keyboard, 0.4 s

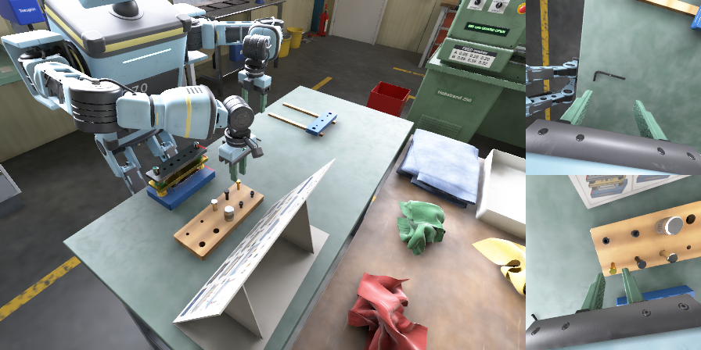R -50 569 638, 0 100 0, -58 0 -81, 30. L -12 509 958, -1 100 0, 82 1 -58, 70. Base. Camera 660, 3 67 74, 100 -4 0

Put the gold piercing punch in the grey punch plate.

R> f4
